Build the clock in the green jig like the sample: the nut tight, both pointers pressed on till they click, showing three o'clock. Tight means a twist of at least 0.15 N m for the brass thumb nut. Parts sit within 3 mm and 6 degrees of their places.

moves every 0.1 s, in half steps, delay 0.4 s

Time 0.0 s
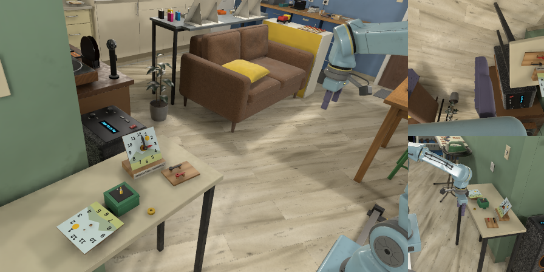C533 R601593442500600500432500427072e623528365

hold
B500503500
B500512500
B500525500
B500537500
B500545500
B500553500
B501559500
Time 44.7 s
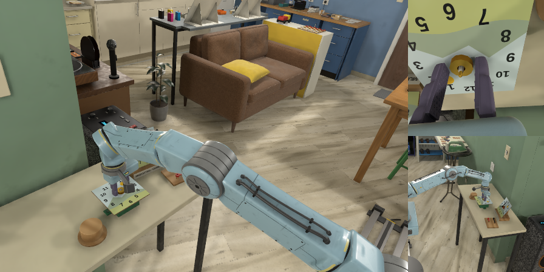C533 R449669413500600500448500414032e514599368

R511498506500394500500
R511500510500394500500
R509502511500394500500
R508500512500398500500
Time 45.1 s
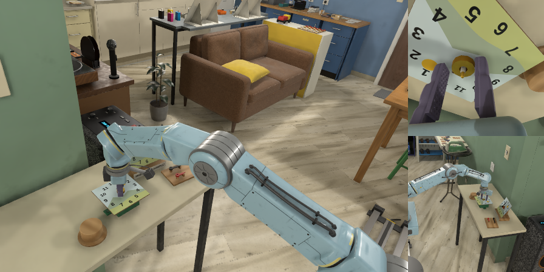C533 R452669412500600500529500404032e517594370

R506500513500400500500
R501500513500398500500
R499500513500402500500
R499500512500414500500
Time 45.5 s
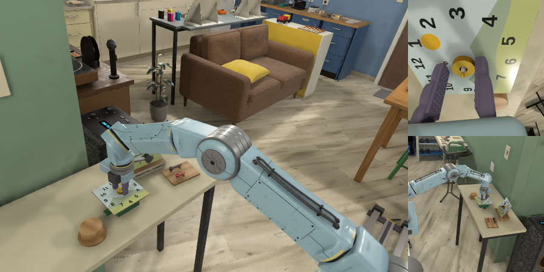C533 R455669415500600500593500463032e522592376

R497500508500444500500
R495500502500468500500
R496500500500478500500
R497500499500482500500
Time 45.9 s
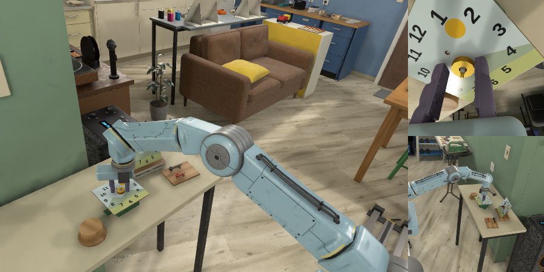C533 R455669417500600500596500527032e523594379

R497502499499482498500e507514515
R496502500499482498468e516524530
R496500502498488501500
hold
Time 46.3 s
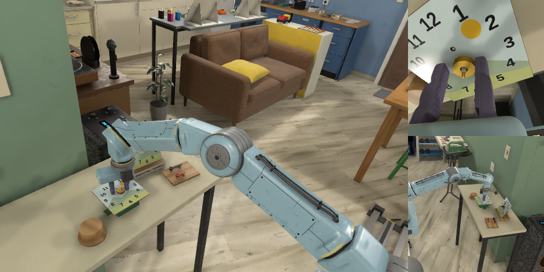C533 R454668418500600501586500552032e524595381

hold
R499500498501504502500
R501500497501524502500
R502500495500550500500
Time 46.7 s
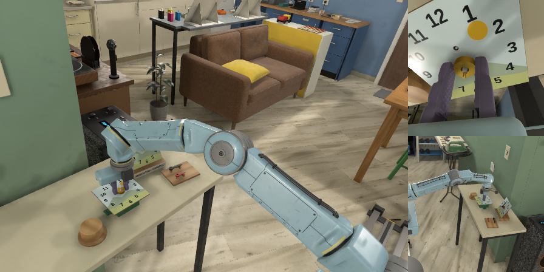C533 R454669418500600500580500561024e525599385

R501500493500574500500
R500500491500590500500
R500500491500596500500e491484480
R498500490500600500500e490486478
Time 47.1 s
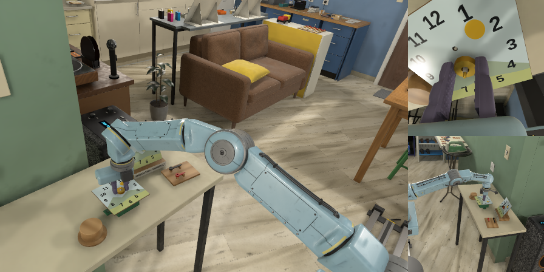C533 R454669418500600500587500550024e526598385

R496500491501602502500
R492500493503598501500
R490500493502600499500
R489500494500604500500
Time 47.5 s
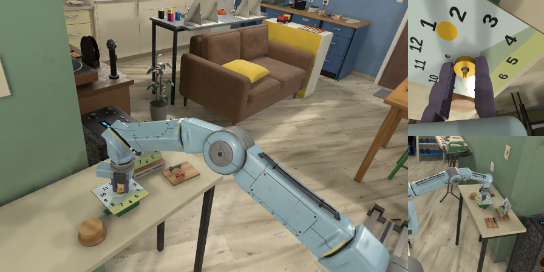C533 R454669416500600500599499483024e525595382

R488500497501604502500
R486500498503608501500
R487500499503606501500
R486500502501608502500
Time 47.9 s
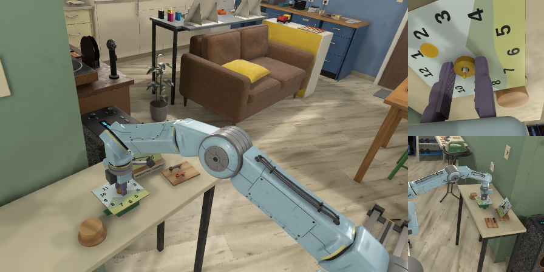C533 R453669414501600500560499420024e522594378

R487500506501610502500
R488500508500610500500
R490500511500608500500
R492500512502608499500
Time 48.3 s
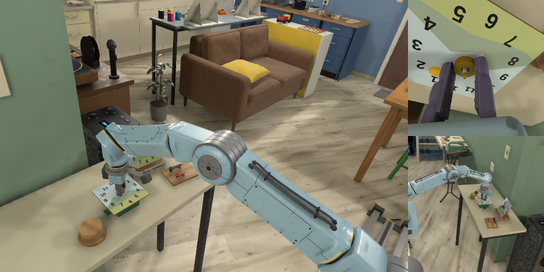C533 R451669413500600500484500401024e519595374

R495500513502606499500
R497500512503606501500
R498500514503604501500
R499500513500604500500
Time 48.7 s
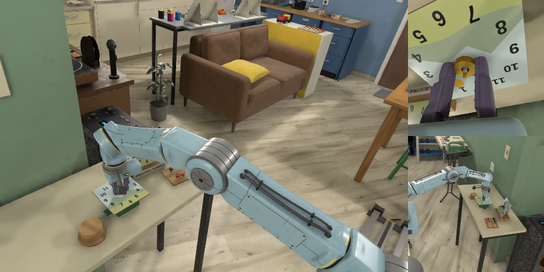C533 R449669414500600499415500447024e516599371

R503500512500606500500
R505500511501606502500
R507500510501608502500
R508498507500606500500
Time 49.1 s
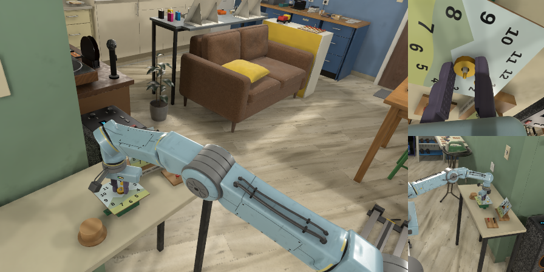C533 R448669416500600500403500524024e514603370

R509498505500604500500
R508500503500606500500
R509500500500606500500
R508500499501604502500
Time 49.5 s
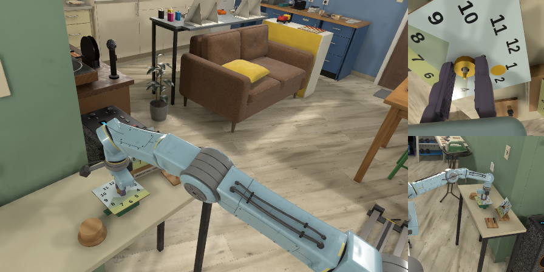C533 R450669419500600500459500591024e513604369

R507498497501606502500
R506498495500606500500
R506498493500606500500
R502498495501578502500
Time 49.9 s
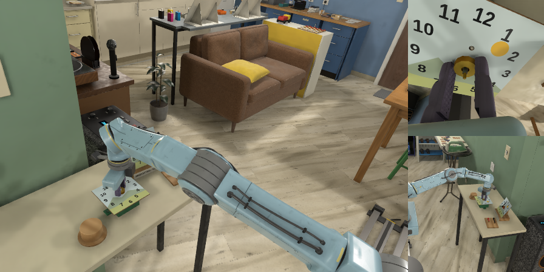C533 R452669419500600500528500596024e512603367

R500498496501546502500
R499500498500532500500e487520475
R499500498500530500500e479538468
R497500497503518501500
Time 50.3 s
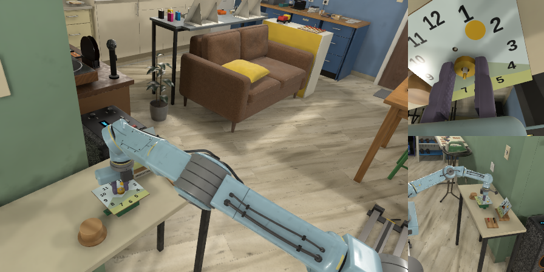C533 R454669418501600500587500548024e510602362

R497500499503506501500
hold
hold
R497500499500498500515
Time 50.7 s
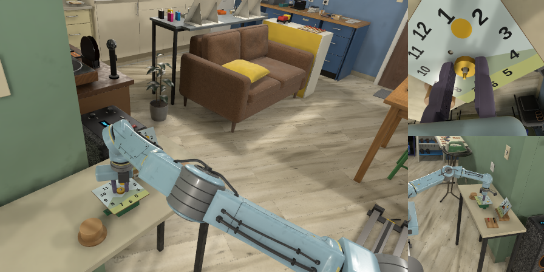C533 R454669417500600500597500526024e507606357

R497500499500498500509
hold
hold
hold
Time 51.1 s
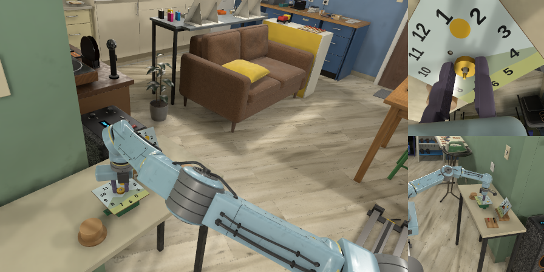C533 R454669417501600501597499524026e507606356

hold
R496500502498486501500
R501500506498462501500
R500500511500434500500
R496500511500408500500
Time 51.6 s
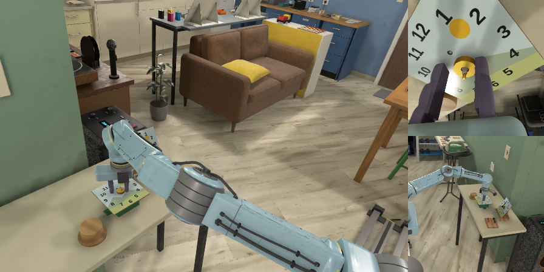C533 R454669417501600501597499524033e507606356

R492500510500394500500
R489500509500392500500
R487500506500392500500
R486502504498394501500
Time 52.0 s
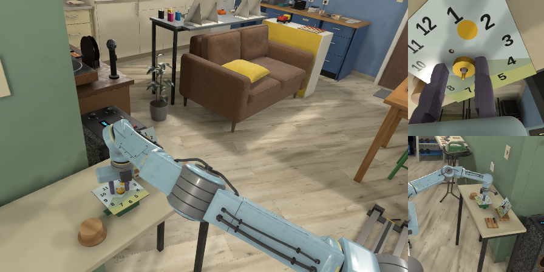C533 R454669418501600500582499558033e508605359

R487500499500392500500
R488500497500396500500
R486500493499396498500
R490502492499396498500
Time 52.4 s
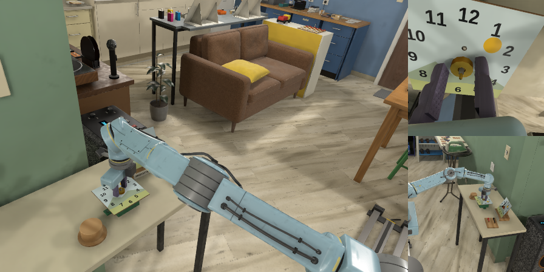C533 R452669420500600501523499597033e510606364

R491500489500396500500e498500496
R494498487500396500500
R493502485500394500500
R498500486500394500500
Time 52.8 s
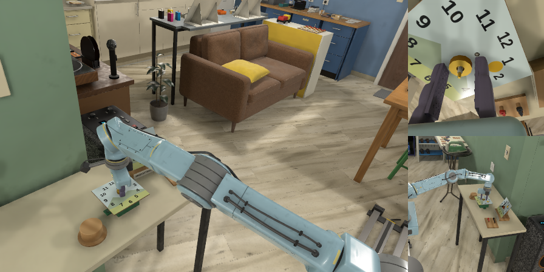C533 R449669419500600500445500583033e512608368

R502498486500394500500
R505500487500394500500
R508500488500392500500
R508500488500392500500
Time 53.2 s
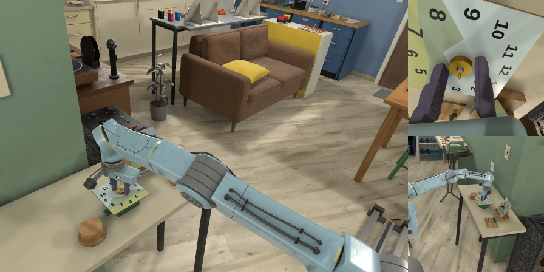C533 R447669417500600500402500519033e512607368

R511500491500390500500
R514500492502388499500
R514500498502392499500
R513498501500390500500
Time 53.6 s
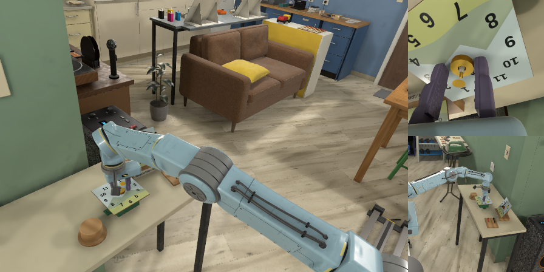C533 R448669414500600500425500434033e514600367

R514500502500394500500
R515498504500394500500
R512500508500394500500
R509500511500396500500
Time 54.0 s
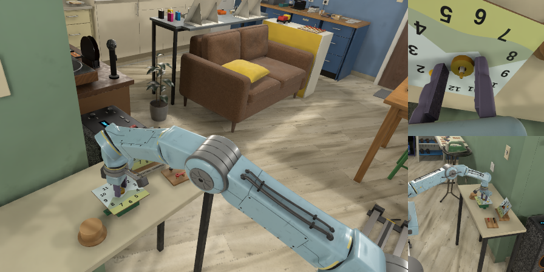C533 R451669412500600500491500400033e516595369

R508500512500398500500
R506500513500398500500
R501500513500400500500
R499500513500402500500
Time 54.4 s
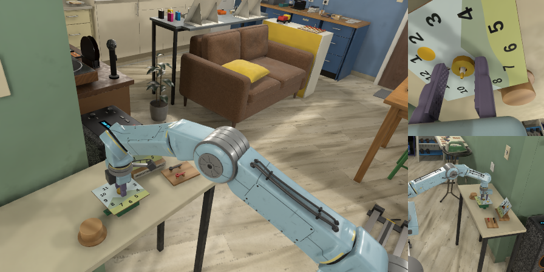C533 R454669414500600500573500432033e521592374

R499502512500406500500
R498502510500430500500
R495500504500460500500
R496500502499476498500
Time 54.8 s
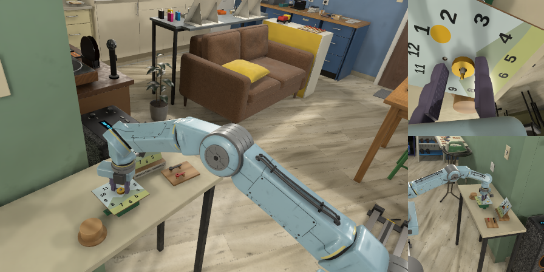C533 R455669416500600501600500493033e523593378

R496502500499480498500
R496502500500482500500
R497502499500480500500e512514523
R498500501500484500467e519518533
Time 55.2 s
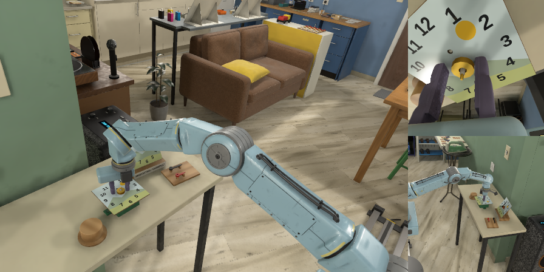C533 R454669418500600500588500547033e523596381

R497498503
hold
hold
hold
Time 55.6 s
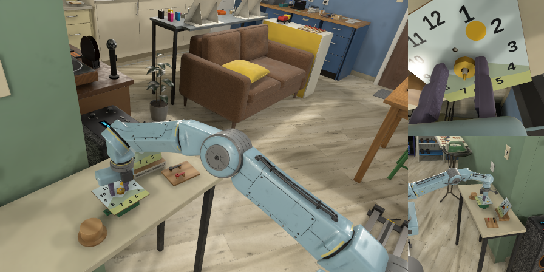C533 R454669418501600500581499558033e524598383

hold
R501500497500514500500
R503500497500540500500
R502500495500566500500
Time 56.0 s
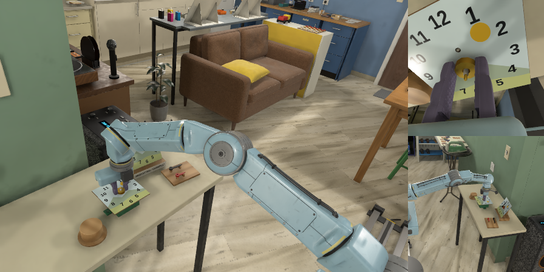C533 R453669418500600500580499561022e525599385

R500500491500584500500e494486483
R500500489501594502500e493480479
R498500490501598502500
R498500490499594503500
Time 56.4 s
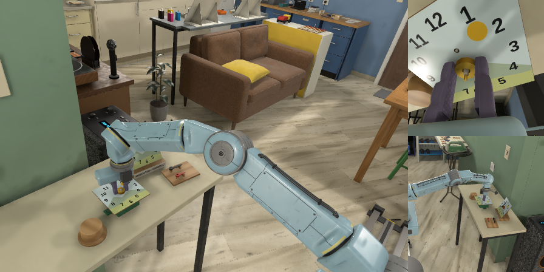C533 R454669418501600500590499543022e525598384

R495500489501598502500
R491498489500600500500
R489498490500600500500
R488498492501602502500
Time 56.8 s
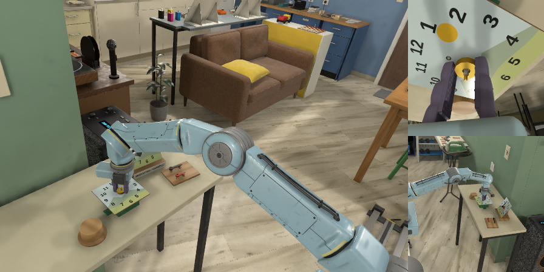C533 R454669416501600500596499473022e524595381

R486498493501602502500
R485498496501606502500
R484500498503608501500
R484500503503608501500
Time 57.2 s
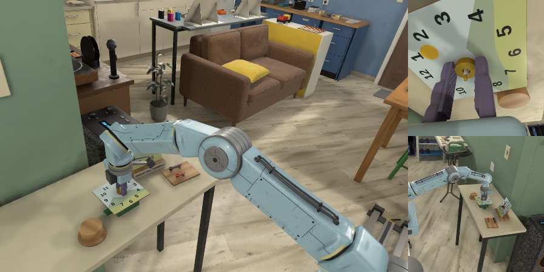C533 R453669414501600500551499414022e521594377

R485498505501608502500
R484498509501610502500
R487498510503608501500
R490500511503608501500
